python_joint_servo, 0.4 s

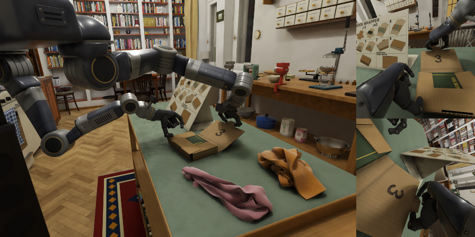R joints 8 90 110 67 -57 -86 -147, 558 -447 59, 34 -21 -92, 54 84 0, 29, tips 15 17 109, 16 77 109, 6 45 63, -10 43 56, -22 42 51. L joints -74 29 24 84 -24 -55 49, 417 -253 45, 10 -52 -85, -97 14 -21, 39, tips 15 -9 111, 15 -82 115, 7 -44 74, -10 -40 66, -21 -39 59. Torso joints 534. Base. Camera -268 -640 368, 83 46 -32, 48 -88 -4
right.servo_j([0.135, 1.578, 1.916, 1.171, -0.986, -1.492, -2.567])
right.gripper.move(0.029)
right.move_thumb(0.015, 0.017, 0.109)
right.move_index(0.016, 0.077, 0.109)
right.move_middle(0.006, 0.045, 0.063)
right.move_ring(-0.010, 0.043, 0.056)
right.move_little(-0.022, 0.042, 0.051)
left.servo_j([-1.294, 0.510, 0.422, 1.461, -0.415, -0.966, 0.852])
left.gripper.move(0.039)
left.move_thumb(0.015, -0.009, 0.111)
left.move_index(0.015, -0.082, 0.115)
left.move_middle(0.007, -0.044, 0.074)
left.move_ring(-0.010, -0.040, 0.066)
left.move_little(-0.021, -0.039, 0.059)
torso.move(0.534)
base.move(0.000, 0.000, 0.000)

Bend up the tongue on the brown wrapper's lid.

right.servo_j([-0.018, 1.621, 1.886, 1.519, -0.784, -1.543, -2.863])
right.gripper.move(0.014)
right.move_thumb(0.015, 0.023, 0.107)
right.move_index(0.016, 0.071, 0.108)
right.move_middle(0.006, 0.044, 0.063)
right.move_ring(-0.010, 0.042, 0.056)
right.move_little(-0.021, 0.042, 0.051)
left.servo_j([-1.299, 0.494, 0.421, 1.449, -0.426, -0.947, 0.863])
left.gripper.move(0.046)
left.move_thumb(0.010, -0.002, 0.111)
left.move_middle(0.006, -0.044, 0.074)
left.move_ring(-0.010, -0.040, 0.067)
torso.move(0.536)
